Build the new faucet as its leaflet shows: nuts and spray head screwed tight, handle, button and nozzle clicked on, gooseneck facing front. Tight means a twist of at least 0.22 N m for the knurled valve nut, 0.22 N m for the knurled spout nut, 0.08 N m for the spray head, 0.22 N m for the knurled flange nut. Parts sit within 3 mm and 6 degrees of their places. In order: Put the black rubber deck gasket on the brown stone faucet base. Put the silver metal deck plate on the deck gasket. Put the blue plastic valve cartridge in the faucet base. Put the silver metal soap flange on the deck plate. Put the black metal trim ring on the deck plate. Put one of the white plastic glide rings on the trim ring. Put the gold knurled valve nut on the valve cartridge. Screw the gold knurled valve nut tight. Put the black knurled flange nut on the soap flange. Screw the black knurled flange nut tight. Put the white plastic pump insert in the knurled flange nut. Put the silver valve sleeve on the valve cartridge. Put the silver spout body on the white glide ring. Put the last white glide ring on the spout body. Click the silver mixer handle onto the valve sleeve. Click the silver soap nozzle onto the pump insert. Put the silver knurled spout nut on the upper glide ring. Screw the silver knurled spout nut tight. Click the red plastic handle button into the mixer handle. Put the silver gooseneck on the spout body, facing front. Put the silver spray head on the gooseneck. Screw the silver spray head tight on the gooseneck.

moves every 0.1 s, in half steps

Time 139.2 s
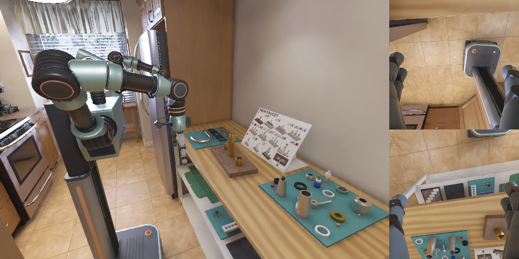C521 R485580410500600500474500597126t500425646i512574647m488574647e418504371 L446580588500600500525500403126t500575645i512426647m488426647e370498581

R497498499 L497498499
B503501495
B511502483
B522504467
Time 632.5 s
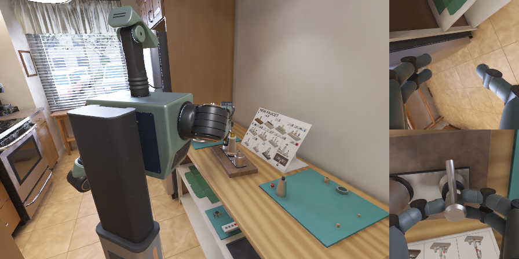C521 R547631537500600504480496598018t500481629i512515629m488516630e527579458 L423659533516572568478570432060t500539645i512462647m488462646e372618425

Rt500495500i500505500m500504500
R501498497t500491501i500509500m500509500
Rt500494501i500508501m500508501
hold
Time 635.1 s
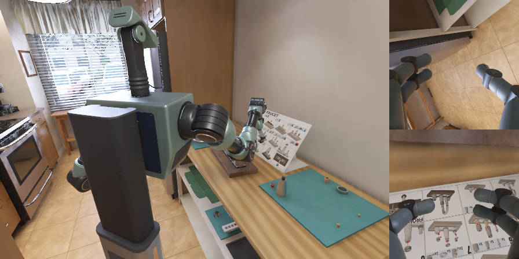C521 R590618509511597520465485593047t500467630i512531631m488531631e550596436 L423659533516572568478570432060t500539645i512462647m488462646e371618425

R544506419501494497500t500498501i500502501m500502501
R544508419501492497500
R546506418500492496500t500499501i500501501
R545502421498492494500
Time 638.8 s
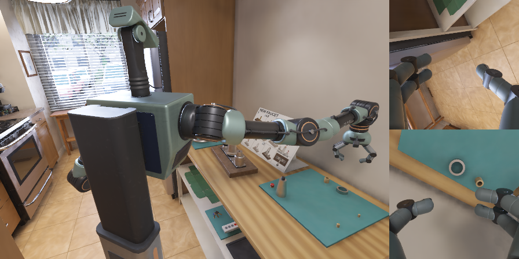C521 R668611432509600503419506558050t500466631i512533632m488533632e589562403 L423659533516572568478570432060t500539645i512462647m488462646e372618425

R497522497e499524503 L497524499e501528502
R497536499e500536504 L497538499e501540502
R498546501e499544503 L498548501e504544498
R496550500e499546503 L497552499e506546498
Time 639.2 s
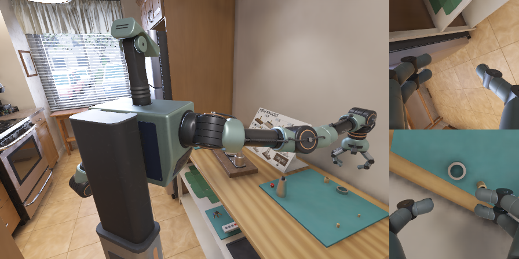C521 R668619432509600503419505558050t500466631i512533632m488533632e589569403 L423667533516572568478570432060t500539645i512462647m488462646e372625425

R496544500e499544503 L499544498e504544498
R497540499e499542503 L499544498e502544499
R497540499e501544502 L497544499e503546501
R497538499e501542502 L497540499e501544502
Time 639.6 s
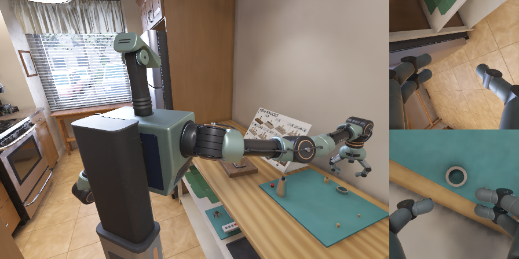C521 R668630432509600503419505558050t500466631i512533632m488533632e589578403 L423677533516572568478570432060t500539645i512462647m488462646e372634425

R497540497e501544502 L497542499e501544502
R497540497e501544502 L497544499e501544502
R497538499e501542502 L497542499e501544502
R496538500e499542503 L497540499e501544502
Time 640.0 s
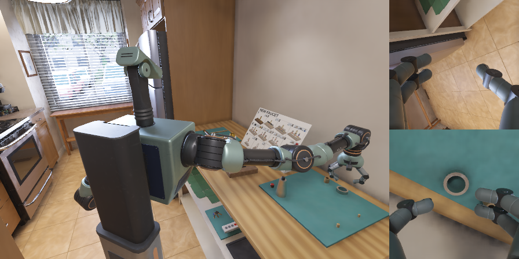C521 R669639432509600503419505559050t500466631i512533632m488533632e589587403 L423686533516572568478570432060t500539645i512462647m488462646e372643425

R496538500e499542503 L497538499e501544502
R497530499e501538502 L497532499e497542503
R497516499 L498518501
hold
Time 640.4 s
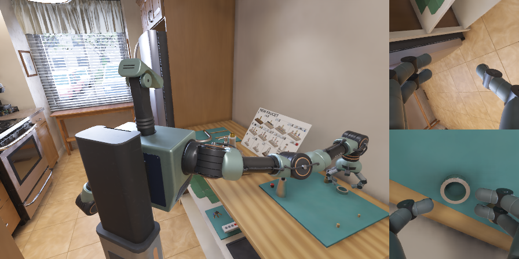C521 R669644432509600503419506558050t500466631i512533632m488533632e589595403 L423692533516572568478570432060t500539645i512462647m488462646e372651425

hold
hold
L499500498
hold
R497500499
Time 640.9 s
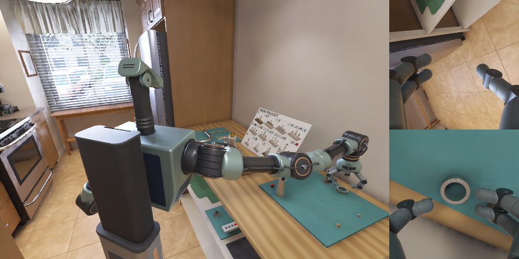C521 R668644432509600503419506558050t500466631i512533632m488533632e589595403 L423692533516572568478570432060t500539645i512462647m488462646e372651425

R497504499
R497508499500498500500
R497514497
R497516499499498498500
